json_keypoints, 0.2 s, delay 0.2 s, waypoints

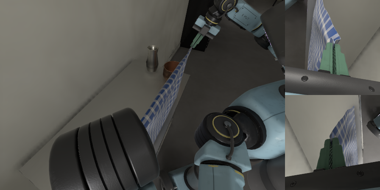R 474 31 429, 24 24 -94, -66 -67 -34, 3. L 47 499 429, 36 0 -93, 66 71 25, 3. Camera -74 482 743, 65 -20 -73, -30 -96 -1
{"right": {"points": [445.0, 1.9, 542.4, 481.0, 38.0, 433.2, 466.1, 23.0, 425.6]}, "left": {"points": [4.0, 499.7, 540.7, 54.7, 507.5, 431.6, 39.7, 491.5, 425.9]}}

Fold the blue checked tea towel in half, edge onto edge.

{"right": {"points": [445.0, 3.0, 542.1, 480.9, 39.2, 432.9, 467.5, 25.6, 425.9]}, "left": {"points": [4.4, 500.5, 541.3, 55.1, 508.1, 432.1, 39.2, 491.1, 426.2]}}
